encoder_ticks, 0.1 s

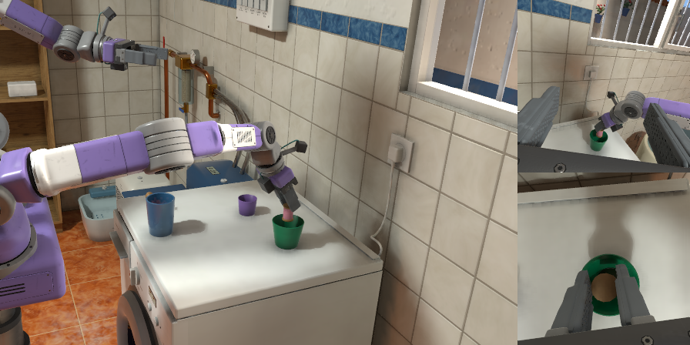R joints 11 70 44 58 100 -51 34, 714 -84 122, 50 7 -86, 13 -99 0, 28. L joints 1 -16 -5 136 108 35 42, 439 151 461, 85 -52 -7, -52 -85 3, 94. Torso joints 268. Camera 71 -1167 699, 42 83 -37, 90 -43 5
2176,2847,2551,2704,3186,1466,2434,28,2054,1866,1988,3595,3277,2443,2520,94,268

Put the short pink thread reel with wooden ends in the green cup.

2182,2875,2534,2702,3166,1496,2449,20,2054,1866,1988,3595,3276,2443,2521,94,268
